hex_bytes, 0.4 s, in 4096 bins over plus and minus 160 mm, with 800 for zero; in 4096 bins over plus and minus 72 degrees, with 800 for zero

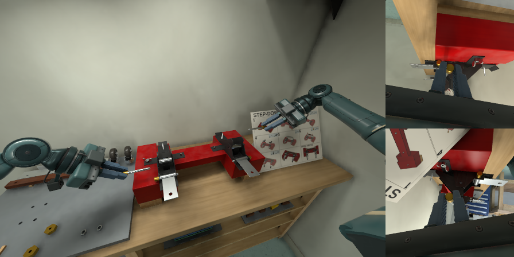R 314 276 477, -75 66 4, 26 36 -89, 14. L -227 336 282, 64 71 31, -27 -17 95, 14. Base. Head -15 31. Camera 519, 0 52 86, 100 0 0

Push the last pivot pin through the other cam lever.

89486D8A2800800800FF47E88C685D800800800FF5800800800800800
